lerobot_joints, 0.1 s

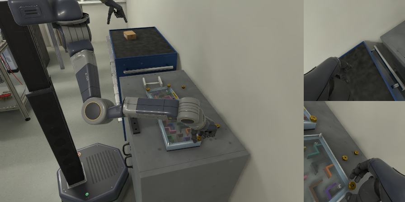R joints 85 51 -55 62 69 -73 -54, 430 -577 52, 0 0 -100, 98 21 0, 30, tips 15 24 125, 24 69 126, 6 69 125, -10 40 66, -21 39 60. L joints 87 93 -65 122 87 -77 30, 402 290 302, 0 0 -100, -99 12 0, 71, tips 15 12 123, 15 -104 124, 6 -44 74, -10 -41 66, -21 -39 60. Torso joints 690. Base. Camera 17 -979 643, 36 72 -60, 90 -44 0
{"right_j1.pos": 85.1, "right_j2.pos": 51.3, "right_j3.pos": -54.5, "right_j4.pos": 61.6, "right_j5.pos": 68.9, "right_j6.pos": -72.9, "right_j7.pos": -54.1, "right_grip.pos": 31, "right_thumb_x.pos": 14.9, "right_thumb_y.pos": 24.1, "right_thumb_z.pos": 124.7, "right_index_x.pos": 24.2, "right_index_y.pos": 69.2, "right_index_z.pos": 125.5, "right_middle_x.pos": 5.9, "right_middle_y.pos": 69.1, "right_middle_z.pos": 125.1, "right_ring_x.pos": -9.6, "right_ring_y.pos": 39.7, "right_ring_z.pos": 65.8, "right_little_x.pos": -20.9, "right_little_y.pos": 39.0, "right_little_z.pos": 59.7, "left_j1.pos": 87.2, "left_j2.pos": 92.7, "left_j3.pos": -65.4, "left_j4.pos": 121.9, "left_j5.pos": 87.4, "left_j6.pos": -77.0, "left_j7.pos": 30.1, "left_grip.pos": 74, "left_thumb_x.pos": 15.0, "left_thumb_y.pos": 12.3, "left_thumb_z.pos": 122.8, "left_index_x.pos": 15.0, "left_index_y.pos": -104.1, "left_index_z.pos": 124.2, "left_middle_x.pos": 6.2, "left_middle_y.pos": -43.6, "left_middle_z.pos": 74.4, "left_ring_x.pos": -9.5, "left_ring_y.pos": -40.7, "left_ring_z.pos": 66.0, "left_little_x.pos": -21.1, "left_little_y.pos": -39.3, "left_little_z.pos": 59.8, "t1.pos": 690.4, "forward.pos": 0.0, "left.pos": 0.0, "turn_left.pos": 0.0}

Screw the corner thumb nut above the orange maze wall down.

{"right_j1.pos": 78.3, "right_j2.pos": 58.0, "right_j3.pos": -52.6, "right_j4.pos": 46.8, "right_j5.pos": 78.3, "right_j6.pos": -82.2, "right_j7.pos": -78.3, "right_grip.pos": 32, "right_thumb_x.pos": 15.0, "right_thumb_y.pos": 24.1, "right_thumb_z.pos": 124.7, "right_index_x.pos": 24.2, "right_index_y.pos": 69.2, "right_index_z.pos": 125.6, "right_middle_x.pos": 5.1, "right_middle_y.pos": 69.5, "right_middle_z.pos": 125.1, "right_ring_x.pos": -9.7, "right_ring_y.pos": 40.6, "right_ring_z.pos": 65.0, "right_little_x.pos": -20.7, "right_little_y.pos": 39.0, "right_little_z.pos": 59.9, "left_j1.pos": 87.1, "left_j2.pos": 92.7, "left_j3.pos": -65.4, "left_j4.pos": 121.9, "left_j5.pos": 87.4, "left_j6.pos": -77.1, "left_j7.pos": 30.1, "left_grip.pos": 74, "left_thumb_x.pos": 15.0, "left_thumb_y.pos": 12.5, "left_thumb_z.pos": 123.4, "left_index_x.pos": 15.0, "left_index_y.pos": -105.8, "left_index_z.pos": 124.3, "left_middle_x.pos": 6.2, "left_middle_y.pos": -43.7, "left_middle_z.pos": 74.7, "left_ring_x.pos": -9.5, "left_ring_y.pos": -40.8, "left_ring_z.pos": 66.0, "left_little_x.pos": -21.3, "left_little_y.pos": -39.3, "left_little_z.pos": 59.6, "t1.pos": 690.4, "forward.pos": -0.2, "left.pos": 0.1, "turn_left.pos": 0.0}
